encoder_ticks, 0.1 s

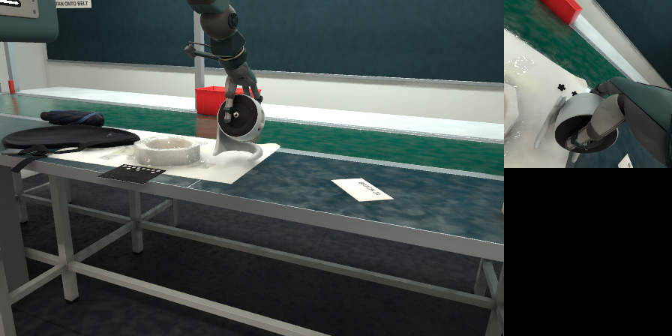R joints -79 63 77 4 0, 177 671 119, -1 -3 -100, 19 98 -3, 88, tips 15 -5 125, 21 96 126, 4 99 125. Torso joints 761. Camera 557 -198 280, -35 89 -30, 93 38 3
1151,2770,2926,2096,2049,88,15,-5,125,21,96,126,4,99,125,761

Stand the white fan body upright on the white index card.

1151,2758,2932,2103,2048,73,16,30,125,20,76,126,4,88,125,762
